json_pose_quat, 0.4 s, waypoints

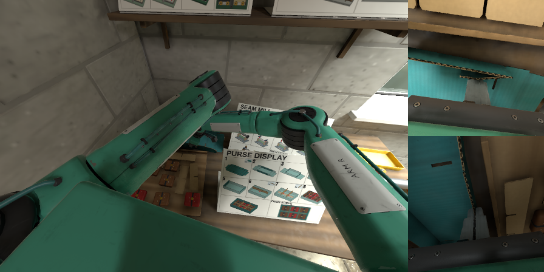R 567 236 907, 2 35 -94, -99 -11 -7, 2. L 581 367 885, 0 0 -100, -14 99 0, 0. Base. Head 17 49. Camera 131 24 1529, 63 19 -75, 29 -96 0
{"right": {"position": [0.567, 0.236, 0.907], "rotation": [0.140, -0.738, 0.651, 0.107], "gripper": 0.002}, "left": {"position": [0.581, 0.367, 0.885], "rotation": [0.001, 0.069, -0.998, -0.001], "gripper": 0.000}, "base": [0.000, 0.000, 0.000], "head": [0.299, 0.848]}

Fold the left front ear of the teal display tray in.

{"right": {"position": [0.567, 0.236, 0.905], "rotation": [0.138, -0.739, 0.651, 0.108], "gripper": 0.000}, "left": {"position": [0.595, 0.382, 0.907], "rotation": [-0.002, 0.038, -0.999, -0.002]}, "head": [0.301, 0.848]}
